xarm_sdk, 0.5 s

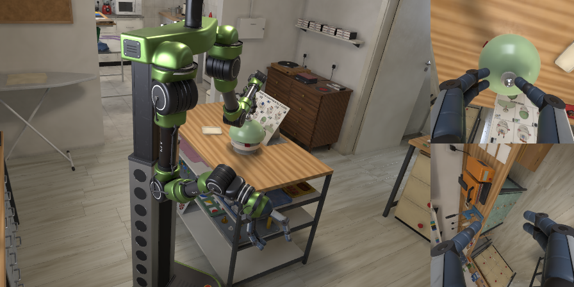R 503 -363 384, 61 -13 -78, -79 0 -62, 72, tips 0 -45 145, 12 44 147, -12 44 147. L 70 781 289, 6 -3 -100, -84 54 -7, 42, tips 0 30 145, 12 -29 147, -12 -29 147. Base. Camera 578 -1159 1093, -30 83 -47, 92 38 9
right.set_servo_cartesian([503.1, -362.9, 384.4, -141.5, -5.8, -94.3])
right.set_gripper_position(484)
right.move_thumb(0.0, -45.0, 145.3)
right.move_index(11.5, 44.2, 146.6)
right.move_middle(-11.5, 43.8, 146.9)
left.set_servo_cartesian([70.3, 781.4, 288.6, -176.2, 0.2, -122.7])
left.set_gripper_position(281)
left.move_thumb(0.0, 29.6, 145.0)
left.move_index(11.5, -29.2, 146.9)
left.move_middle(-11.5, -29.3, 146.7)
base.move(0.0, 0.0, 0.0)

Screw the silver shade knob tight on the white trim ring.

right.set_servo_cartesian([503.2, -363.3, 384.2, -141.5, -5.7, -94.3])
right.set_gripper_position(485)
right.move_thumb(0.0, -45.2, 145.3)
right.move_index(11.5, 44.2, 146.5)
right.move_middle(-11.5, 44.2, 146.9)
left.set_servo_cartesian([72.5, 699.5, 310.8, -176.0, -0.2, -122.8])
left.set_gripper_position(285)
left.move_thumb(0.0, 29.6, 144.7)
left.move_index(11.5, -29.0, 146.9)
left.move_middle(-11.5, -29.3, 147.2)
base.move(-0.1, -0.1, 0.0)
